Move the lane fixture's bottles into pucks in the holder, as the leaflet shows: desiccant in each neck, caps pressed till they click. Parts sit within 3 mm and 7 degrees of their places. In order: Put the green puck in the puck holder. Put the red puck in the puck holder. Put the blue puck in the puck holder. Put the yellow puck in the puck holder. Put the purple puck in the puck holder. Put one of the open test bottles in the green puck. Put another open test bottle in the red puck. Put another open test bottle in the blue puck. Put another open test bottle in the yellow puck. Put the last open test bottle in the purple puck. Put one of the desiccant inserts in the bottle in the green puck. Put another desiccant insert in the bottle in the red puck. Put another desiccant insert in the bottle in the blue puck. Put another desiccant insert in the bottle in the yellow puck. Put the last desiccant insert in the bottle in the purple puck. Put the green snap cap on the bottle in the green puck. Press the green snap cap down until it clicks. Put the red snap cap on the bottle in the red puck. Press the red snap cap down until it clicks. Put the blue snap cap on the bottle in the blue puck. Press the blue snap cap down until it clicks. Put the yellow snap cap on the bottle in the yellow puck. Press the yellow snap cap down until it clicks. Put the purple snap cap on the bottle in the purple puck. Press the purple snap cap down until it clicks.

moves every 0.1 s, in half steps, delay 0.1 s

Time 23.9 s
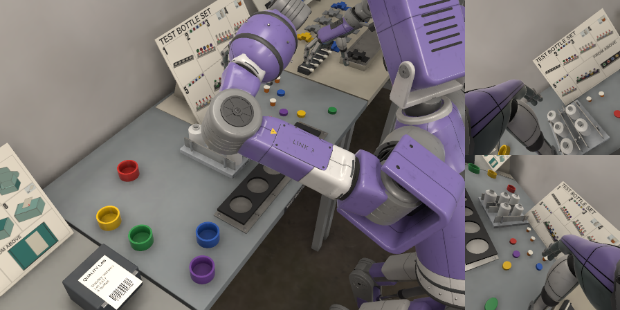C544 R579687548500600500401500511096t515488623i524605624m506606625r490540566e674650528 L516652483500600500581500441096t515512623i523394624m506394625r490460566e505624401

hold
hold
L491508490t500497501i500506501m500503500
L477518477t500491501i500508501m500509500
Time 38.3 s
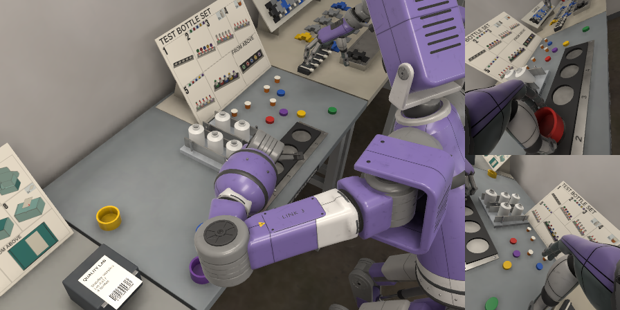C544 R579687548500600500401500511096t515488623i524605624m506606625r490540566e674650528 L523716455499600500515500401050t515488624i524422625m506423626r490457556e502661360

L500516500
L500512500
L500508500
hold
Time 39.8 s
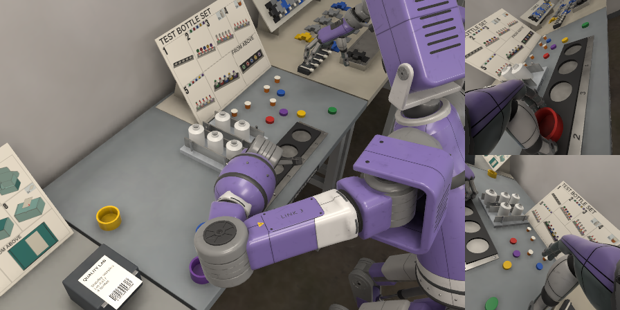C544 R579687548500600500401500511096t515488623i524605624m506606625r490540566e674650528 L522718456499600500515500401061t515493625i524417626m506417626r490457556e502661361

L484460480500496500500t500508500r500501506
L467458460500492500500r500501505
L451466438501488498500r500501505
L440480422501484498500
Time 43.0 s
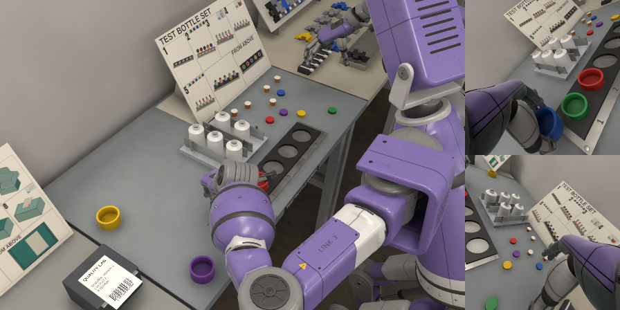C544 R579687548500600501401500511096t515488623i524605624m506606625r490540566e674650528 L502707430500600500547500411051t515487624i523421625m506421625r490460559e516654334

L569490588501504498500
L567492587501504498500r500499499
L568492586500504500500e448504612
L566494585502506501500e458498619
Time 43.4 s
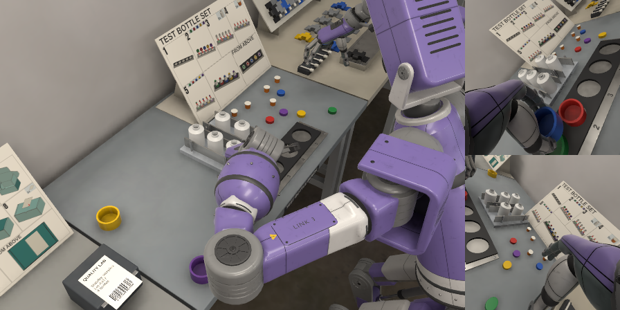C544 R579687548500600501401500511096t515488623i524605624m506606625r490540566e674650528 L517705449500600499544499410051t515487624i523421625m506421625r490458557e504655355

L569500588r500499499
L568510586500504500500
L559528575500504500500
L548542562
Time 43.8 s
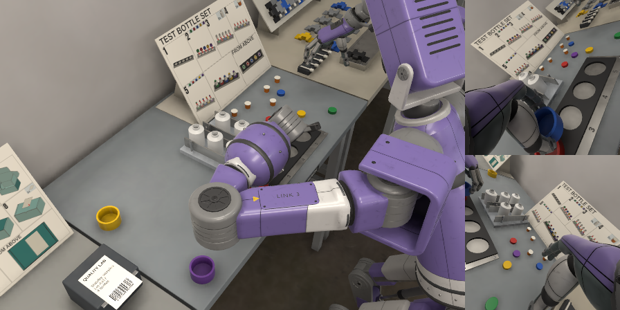C544 R579687548500600500401500511096t515488623i524605624m506606625r490540566e674651528 L531707467500600499541500409051t515487624i523421625m506421625r490457556e498658381

L530544537
L513536516
L503522503500502500500
hold
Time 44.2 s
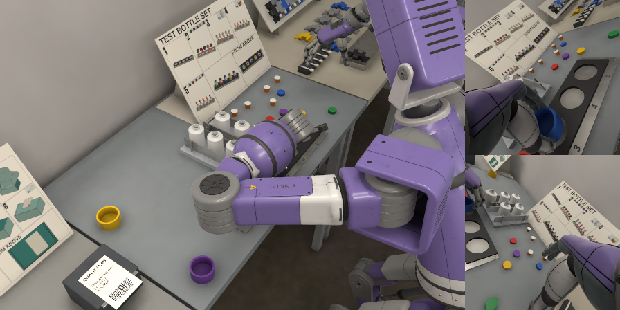C544 R579687548500600500401500511096t515488623i524605624m506606625r490540566e674651528 L535715472500600499540499409051t515487624i523421625m506421625r490457556e499663389

hold
hold
L498508499
L498516499
L498520499
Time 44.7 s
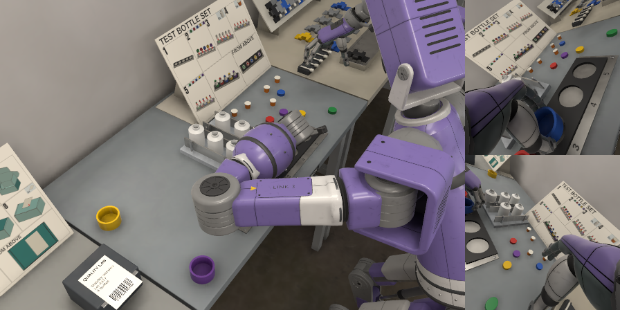C544 R579687548500600500401500511096t515488623i524605624m506606625r490540566e674650528 L535717472500600500540500408051t515487624i523421625m506421625r490457556e499664388

L500518500
L500514500
L500508500
hold
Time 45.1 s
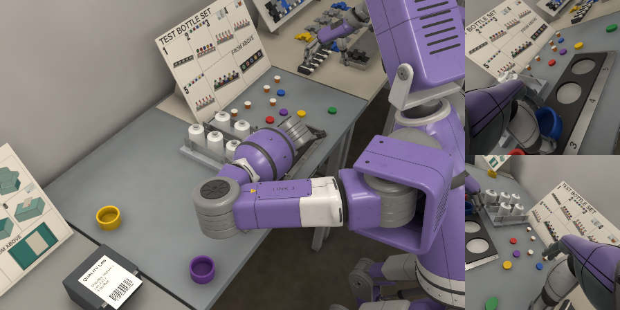C544 R579687548500600500401500511096t515488623i524605624m506606625r490540566e674650528 L534720472500600500540500408051t515487624i523421625m506421625r490457556e499666388

L500502500
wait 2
L500500500t501489499i500504500m500507499
Lt501500500i500501500m500501500
Lt500501500i500499500m500499500
L500500500t500501500i500498500m500498500
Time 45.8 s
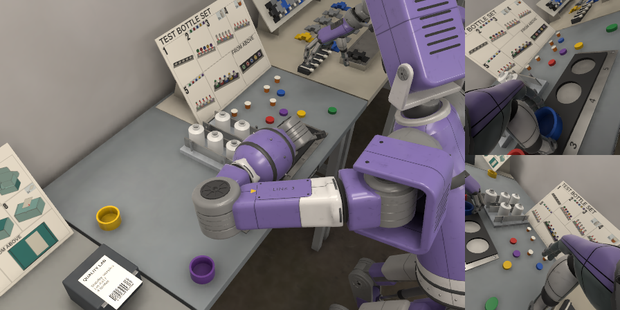C544 R579687548500600500401500511096t515488623i524605624m506606625r490540566e674650528 L534720472500600500540500408055t516489625i524420625m506419626r490457556e499666388

Lt500501500i500497500m500498500
L500496500t500502500i500497500m500497500
L498484499t499507500i500492500m500492500r500501504
L496466498t499511500i500488500m500487500r500502506
L485442494r500502507
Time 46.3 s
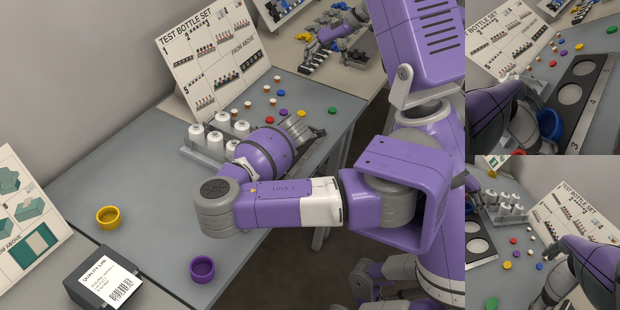C544 R579687548500600500401500511096t515488623i524605624m506606625r490540566e674650528 L534716472500600500540500408070t515496625i524411626m506411626r490459559e499664388

L468422488500498500500r500501505
L444418478500496500500r500500504e496442448
L426430469500492500500e500450433
L413450465500488500500
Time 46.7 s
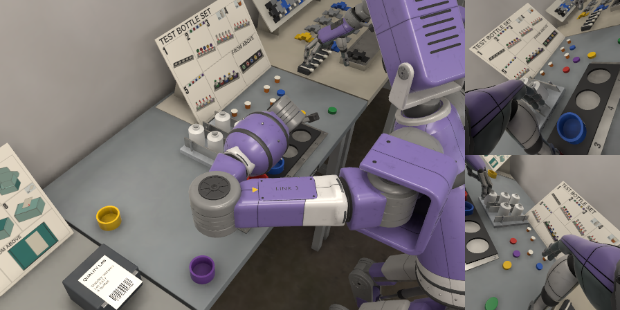C544 R579687548500600500401500511096t515488623i524605624m506606625r490540566e674650528 L524700467500600500543500410080t515501625i524406625m506405626r490459565e498653378

L404466461500486500500
L400480459500486500500
L400490459500484500500
L396496458500482500500
